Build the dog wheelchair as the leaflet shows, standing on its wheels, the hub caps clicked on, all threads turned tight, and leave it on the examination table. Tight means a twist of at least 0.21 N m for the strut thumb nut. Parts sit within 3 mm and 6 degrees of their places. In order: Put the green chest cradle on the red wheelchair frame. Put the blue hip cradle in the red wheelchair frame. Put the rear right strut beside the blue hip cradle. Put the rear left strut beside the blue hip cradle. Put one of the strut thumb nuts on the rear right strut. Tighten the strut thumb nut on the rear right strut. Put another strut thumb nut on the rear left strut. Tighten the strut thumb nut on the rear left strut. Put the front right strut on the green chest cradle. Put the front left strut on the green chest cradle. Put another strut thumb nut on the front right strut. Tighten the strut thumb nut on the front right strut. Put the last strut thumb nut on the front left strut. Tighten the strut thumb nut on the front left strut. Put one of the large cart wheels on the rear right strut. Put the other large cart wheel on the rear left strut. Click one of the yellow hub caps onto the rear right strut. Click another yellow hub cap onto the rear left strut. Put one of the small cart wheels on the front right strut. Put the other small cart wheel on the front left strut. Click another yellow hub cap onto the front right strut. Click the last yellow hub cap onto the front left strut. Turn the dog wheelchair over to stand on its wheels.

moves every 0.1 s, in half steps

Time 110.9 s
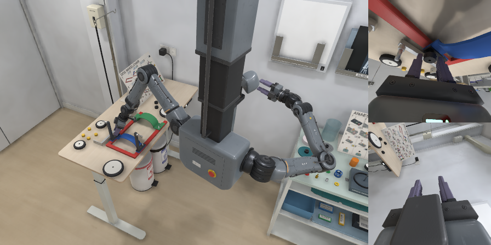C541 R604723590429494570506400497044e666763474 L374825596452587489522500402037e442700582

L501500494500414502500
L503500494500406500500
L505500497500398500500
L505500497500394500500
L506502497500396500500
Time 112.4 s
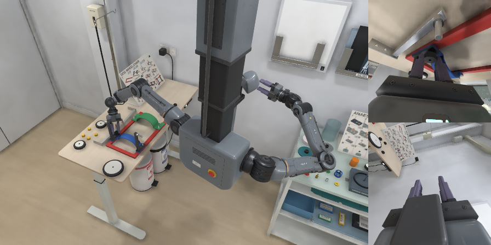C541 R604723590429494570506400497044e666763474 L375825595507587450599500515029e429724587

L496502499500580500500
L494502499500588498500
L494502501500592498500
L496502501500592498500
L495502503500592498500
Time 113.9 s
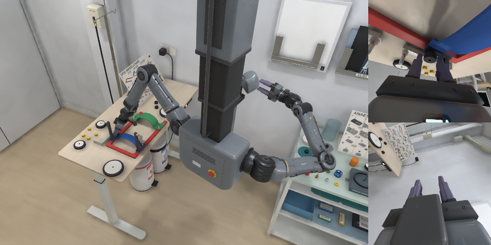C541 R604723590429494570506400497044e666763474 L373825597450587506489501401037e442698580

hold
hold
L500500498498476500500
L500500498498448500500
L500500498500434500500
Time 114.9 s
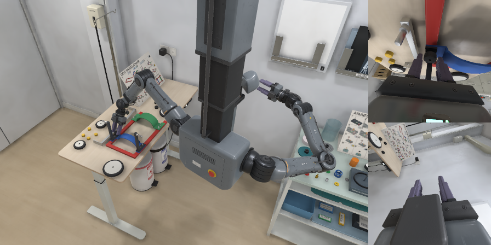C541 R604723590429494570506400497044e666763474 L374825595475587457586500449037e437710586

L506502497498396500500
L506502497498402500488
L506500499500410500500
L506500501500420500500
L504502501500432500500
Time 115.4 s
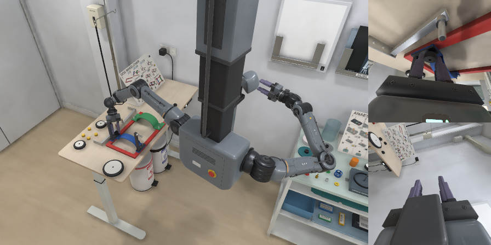C541 R604723590429494570506400497044e666763474 L376825594517587453594500534029e427727586

L504502503500448500500
L500502500500490500493
L498502500500532500500
L496502499500556500500
L496502499500564500500e521464509
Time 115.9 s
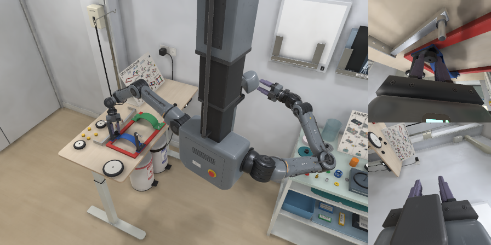C541 R604723590429494570506400497044e666763474 L376825594511587451598500521029e428727586

L496502499500572500500
L494502499500580500500
L494502501500590498500
L494502501500594498500
L495502503500594498500
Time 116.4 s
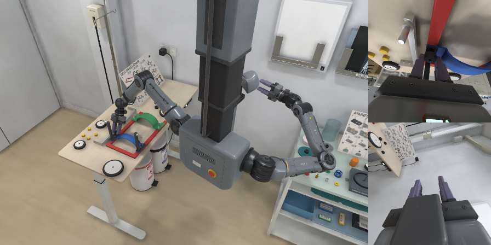C541 R604723590429494570506400497044e666763473 L374825595471586459583500444029e436712586

L495502503500592498500e526448486
L497502504500588498500
L499502504498582498500
L499502504498574498500
L500502502498566500510
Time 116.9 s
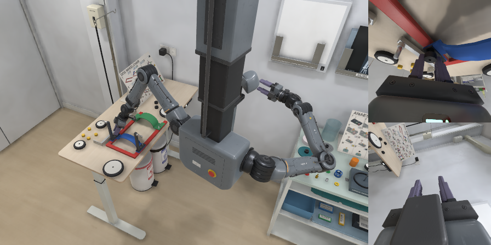C541 R604723590429494570506400497044e666763474 L373825596450586491518500402029e442700583

L502502502498556500508
L502502502498548498500
L502502500498528498500
hold
L500500498500500500500
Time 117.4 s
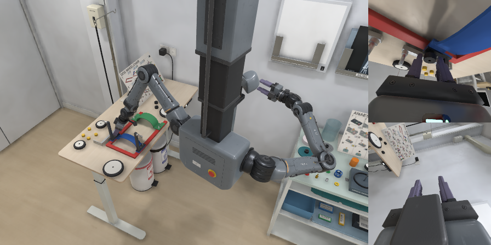C541 R604723590429494570506400497044e666763473 L374825597450587505489500401037e443698581

hold
hold
hold
hold
L500500500498476500500
L500500498498448500500
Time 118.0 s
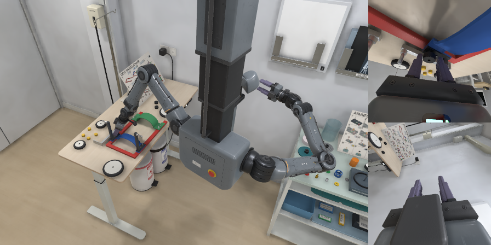C541 R604723590429494570506400497044e666763474 L373825596450587501497500400037e443698582

L500500498500434500500
L501500496500424500500
L501500494500414500500
L503500494500406500500
L505500495500398500500
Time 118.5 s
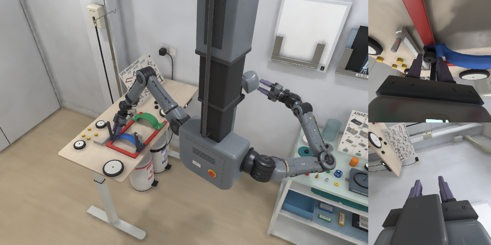C541 R604723590429494570506400497044e666763473 L374825595463587467567500426037e439706585

L505500497500394500500
L506500497498396500500
L506502499498402500487
L506502499500410500500
L506500499500420500500
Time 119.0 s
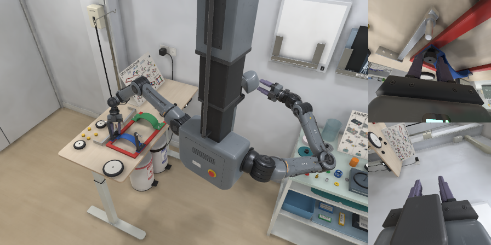C541 R604723590429494570506400497044e666763473 L375825594506587451599500513036e429724587

L504500501500432500500
L504502503500446500500
L500502500500488500500
L498502498500532500496
L496502497500556500500
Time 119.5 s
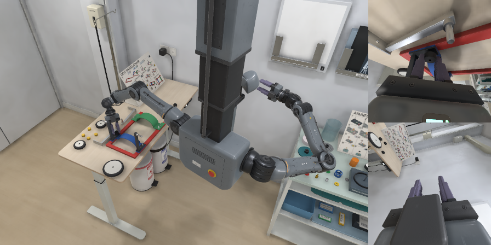C541 R604723590429494570506400497044e666763473 L376825595519587454592500538027e426729585

L496502499500564500500e521466509
L496502499500572500500
L494502499500580500500
L494502499500586500500
L494502501500592500500
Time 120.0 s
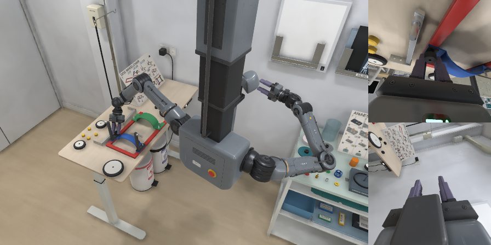C541 R604723590429494570506400497044e666763473 L375825595484586453595500468027e434715587

L496502501500594498500
L495502503500592498500
L497502504500586498500e522456485
L497500504500580500500
L499500504500572500500
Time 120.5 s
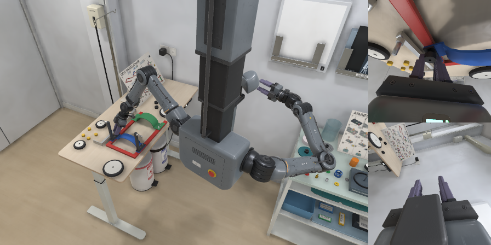C541 R604723590429494570506400497044e666763474 L373825596453586482537501407027e441702584

L500500502498564498510
L500500502498558498500
L502500502500550500500
L502500500500528500500
hold
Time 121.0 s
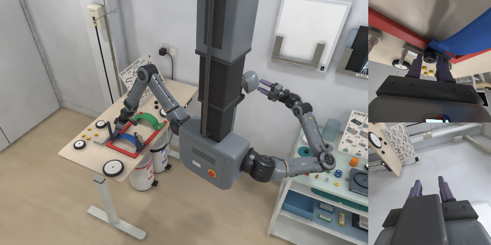C541 R604723590429494570506400497044e666763474 L374825596450586506489501401037e443698581

L498500500498500500500
hold
hold
hold
hold
L500500500500474500500
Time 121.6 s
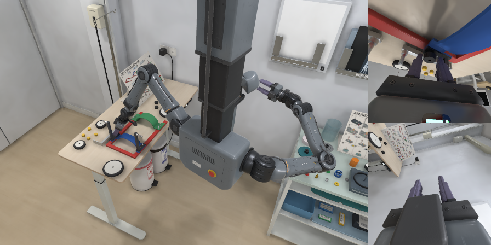C541 R604723590429494570506400497044e666763474 L373825596450587505489500401037e443698582

L500500498500448500500
L501500496500434500500
L501500496500426500500
L501500494500414500500
L503500494500404500500
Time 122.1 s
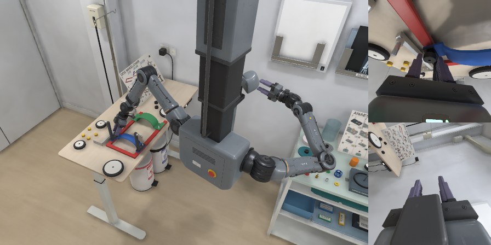C541 R604723590429494570506400497044e666763473 L374825595458587474552500415037e441704585

L505500497500398500500
L505500497500394500500
L506500497498396500500
L506502499498402500487
L506502499500412500500
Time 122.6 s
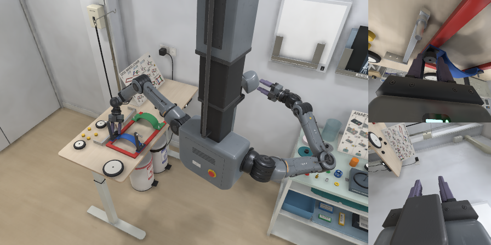C541 R604723590429494570506400497044e666763473 L375825595498587450600500496037e431721587

L506500499500422500500
L504500501500430500500
L502500502500446500500
L500500500500490500500
L498502500500532500493
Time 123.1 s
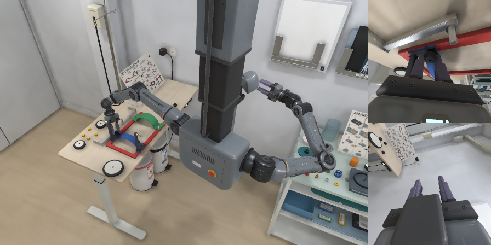C541 R604723590429494570506400497044e666763473 L376825595523587456589500546029e425730585

L496502497500554500504
L496502499500564500500e521464509
L496502499500572500500
L494502499500580500500
L494502501500588500500
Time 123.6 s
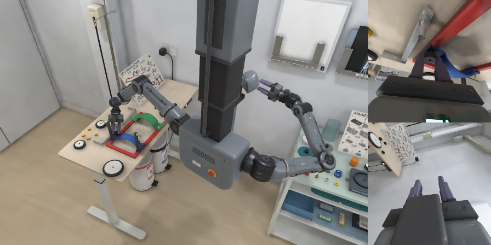C541 R604723590429494570506400497044e666762473 L375825594492586450599500485029e432719587

L494500501500592500500
L495500503500592500500
L495500503500592498500e526448486
L497500504500588498500
L497500504500582500500
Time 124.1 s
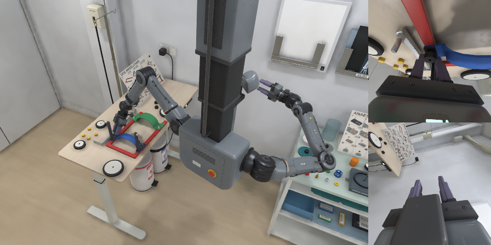C541 R604723590429494570506400497044e666763473 L373825595457587475551500414029e440704584

L500500502498572500500
L500500502498564500510
L502500502498556500508
L502500500498548500500
L502500500500528498500
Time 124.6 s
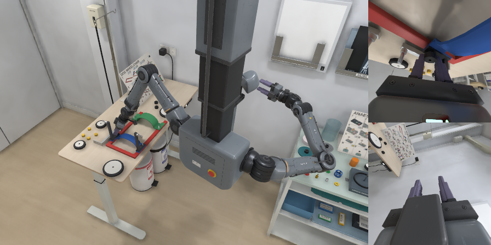C541 R604723590429494570506400497044e666763473 L373825596450586504493500400035e443699582

hold
L498500500498500500500
hold
hold
hold
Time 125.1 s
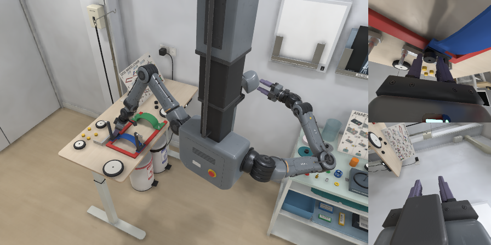C541 R604723590429494570506400497044e666762473 L373825596450587505489500401037e443698582

L500500498500474500500
L498500498500448500500
L498500498500434500500
L501500496500426500500
L503500494500414500500
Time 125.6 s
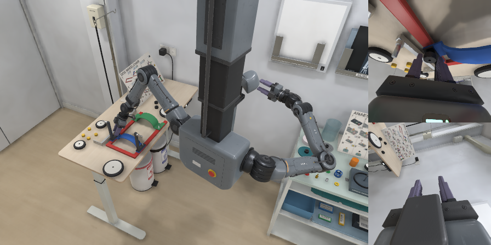C541 R604723590429494570506400497044e666763473 L373825595455587478544500410037e442702584

L503500494500404500500
L505500497500398500500
L506500497500394500500
L506500497498396500500
L506500497498402500488
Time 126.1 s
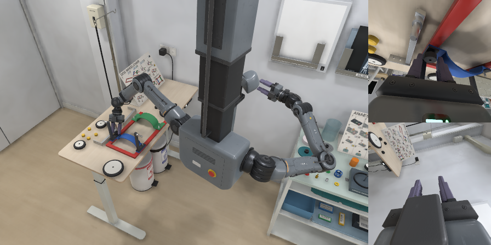C541 R604723590429494570506400497044e666762473 L375825595494587450599500487037e433717587

L506502499500412500500
L506502501500420500500
L504500501500430500500
L504500501500448500500
L500500500500490500500
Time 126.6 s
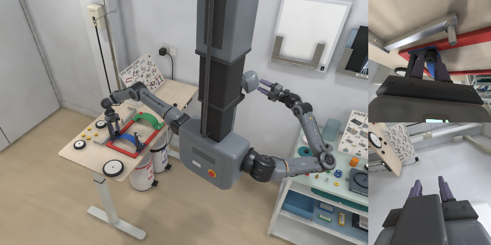C541 R604723590429494570506400497044e666763473 L376825595524587456588500548028e425730585

L498500498500532500494
L496500497500554500500
L496500499500564500500e521466509
L496500499500572500500
L496500499500578498500
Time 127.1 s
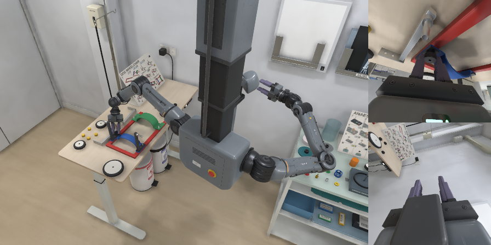C541 R604723590429494570506400497044e666763474 L375825595495587450600501492028e430722586

L494500499498586498500
L494500501498590498500
L496500501500592498500
L495500503500592498500
L497500504498586500500
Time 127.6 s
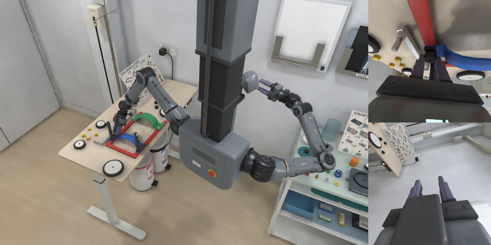C541 R604723590429494570506400497044e666763474 L374825595459587471558500418027e439706585

L497500504498580500500
L500500502500572500500
L500500502498564498510
L500500502498558498500e500484484
L500500502500548500500
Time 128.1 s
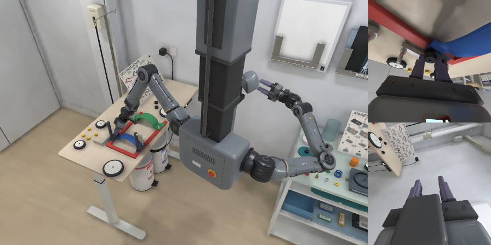C541 R604723590429494570506400497044e666763474 L373825596450587502497500400027e443699582

L500500500500528500500
hold
hold
hold
hold
L500500500
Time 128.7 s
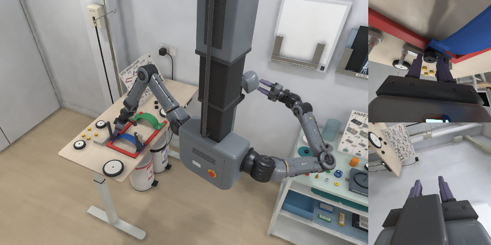C541 R604723590429494570506400497044e666763474 L373825596450587506489500401037e443698581

hold
hold
L500500498498474500500
L501500496498448500500
L500500498500434500500
L499500496500426500500
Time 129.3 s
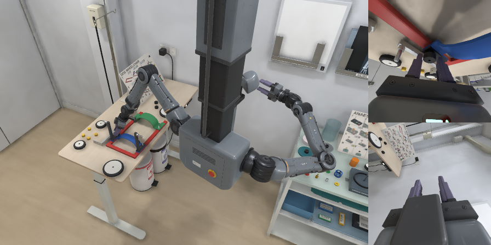C541 R604723590429494570506400497044e666763474 L374825596452587489522500402037e443700583

L501500494500414500500
L503500496500404500500
L505500497500398500500
L506500497498394500500
L506500497498396500500
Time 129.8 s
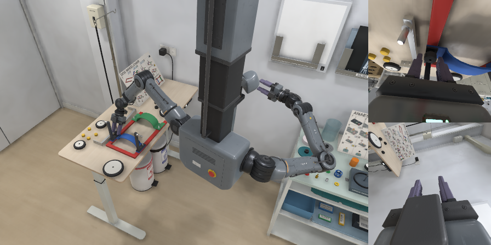C541 R604723590429494570506400497044e666763474 L374825595480587455591500459037e435714587

L506502499500402500487
L506502499500412500500
L506500499500422500500
L506500501500432500500
L502502502500446500500
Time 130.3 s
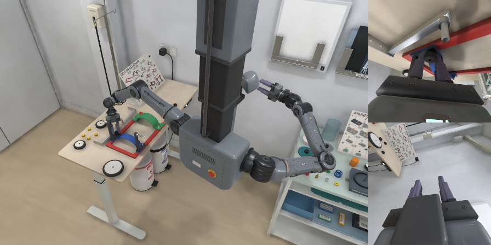C541 R604723590429494570506400497044e666763474 L376825595519587454592500539029e426729585

L500502500500488500500
L498502500500532500493
L496502497500556500504
L496502499500564500500e521464509
L496502499500572500500
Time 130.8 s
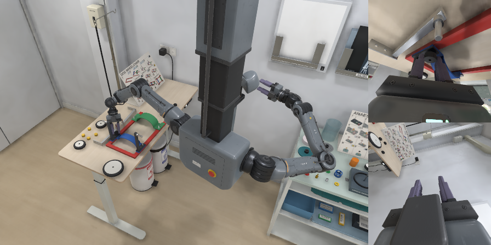C541 R604723590429494570506400497044e666763473 L375825594508587451599500515029e429725586

L494502499500580500500
L494502501500588500500
L494502501500592500500
L495502503500594500500
L495500503500592498500
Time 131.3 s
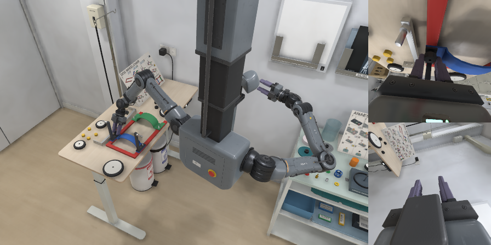C541 R604723590429494570506400497044e666763473 L374825595468586461577500436029e438709586

L497500504500588498500e524456485
L497500504500582500500
L499500504500572500500
L500500502498564500510
L500500502498558500508
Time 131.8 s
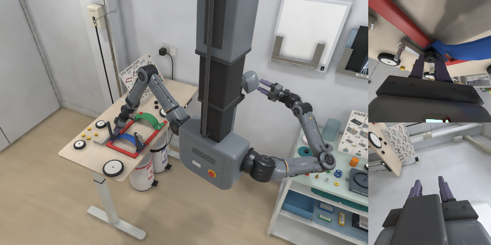C541 R604723590429494570506400497044e666763474 L373825596450586494512500401029e443700583

L502500502500548500500
L502500500500526500500
L498498500498508500500
hold
hold
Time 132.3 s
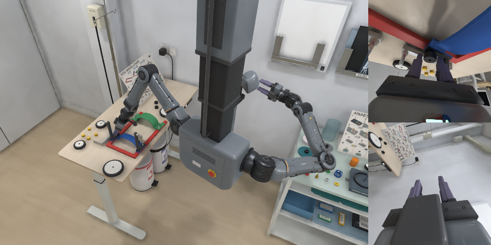C541 R604723590429494570506400497044e666763474 L373825597450586505489500401037e443698582

hold
hold
L500502498500474500500
L501502496500448500500
L500500498500434500500
L501498496500426500500
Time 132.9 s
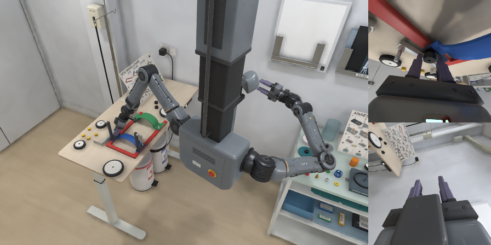C541 R604723590429494570506400497044e666763474 L373825596451587489522500402037e443701584

L501500494500414500500
L503500494500404500500
L505500497500398500500
L506500497500394500500
L506502497500396500500
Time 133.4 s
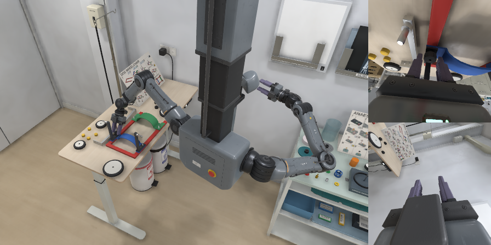C541 R604723590429494570506400497044e666763474 L374825595479587455591500459037e435713587

L506502499500402500487
L506500499498410500500
L506500501498420500500
L504502501500432500500
L504502501500448498500
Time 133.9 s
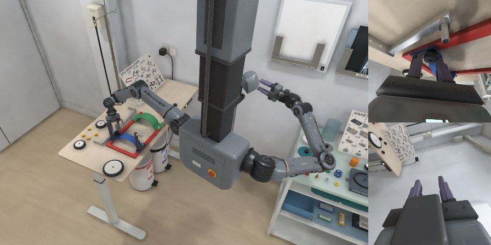C541 R604723590429494570506400497044e666763473 L376825595519587454592500539029e426729585

L502500500500490498500
L498500498500532500500
L496500497500554500496
L496500497500562500500e521462507
L496500497500570500500
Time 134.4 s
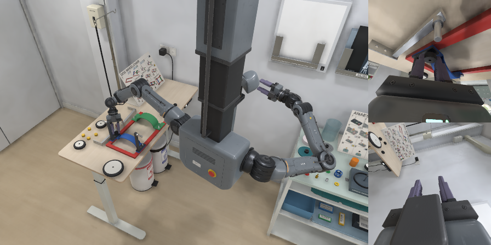C541 R604723590429494570506400497044e666763473 L375825595507587450599500514027e429725587

L496500497500578500500
L494500499500586500500
L494500499500592500500
L494500501500592500500
L496500501500590500500e526450487
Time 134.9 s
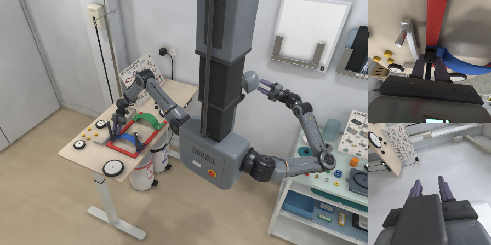C541 R604723590429494570506400497044e666763473 L374825595468587462577500436027e438709587

L496500501500586500500
L498500502498582498500
L498500502498574500500
L498500502498564500510
L500500502498556500500
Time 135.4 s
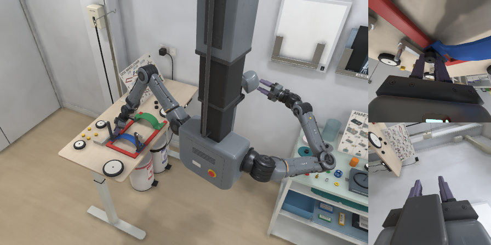C541 R604723590429494570506400497044e666763473 L373825596450586494512501401027e443700583

L500500502498548500500
L498500502498528500500
hold
hold
hold
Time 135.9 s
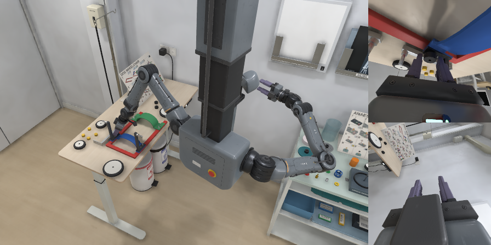C541 R604723590429494570506400497044e666763473 L373825596450586505489500401037e443699582

hold
hold
L500500498500476500500
L501500496500450500500
L501500496500434500500
L501500496500424500500
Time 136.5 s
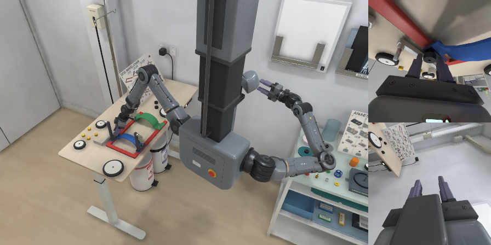C541 R604723590429494570506400497044e666763473 L373826596452587485529500404037e443701584

L501500496500414500500
L503500496500404500500
L505500495500398500500
L507500495500394500500
L506500497500396500500
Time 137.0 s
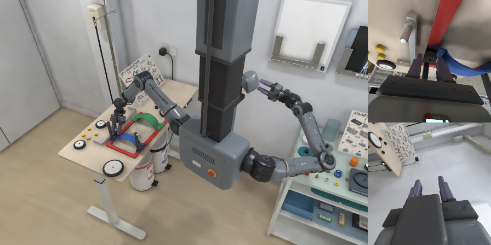C541 R604723590429494570506400497044e666763473 L375825595484587453595500468037e435713587

L506500499500402500487
L506502499498410500500
L506502501498420500500
L506500501500432500500
L504500501500448500500
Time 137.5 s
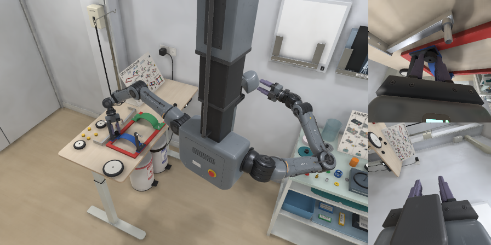C541 R604723590429494570506400497044e666763473 L376825595521587455590500543030e426729585

L500502500500488498500
L498502498500532500500
L496502497500556500493
L496502497500564500504e521464509
L496502499500572500500
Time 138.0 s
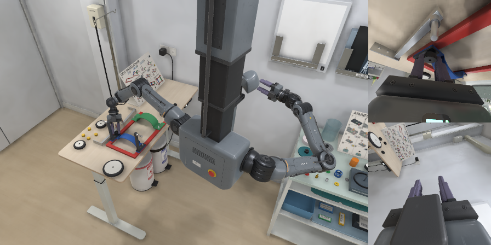C541 R604723590429494570506400497044e666763473 L375825595504587450600500508029e429725587

L494502499500578500500
L494502499500586500500
L494502501500592498500
L496502501500594498500
L495500503500592500500
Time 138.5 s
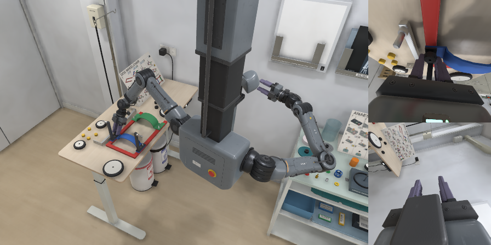C541 R604723590429494570506400497044e666763473 L374825595464587465571500429029e438709587

L495500503500586500500e524458487
L497500504500580498500
L497500504498572498500
L500500502498564500510
L500500502500558500508
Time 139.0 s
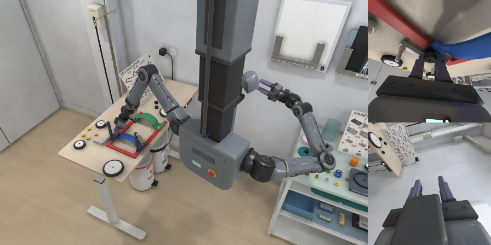C541 R604723590429494570506400497044e666763474 L373825596450586497507500400029e443700583

L500500502498548500500
L500500500498528500500
hold
hold
hold
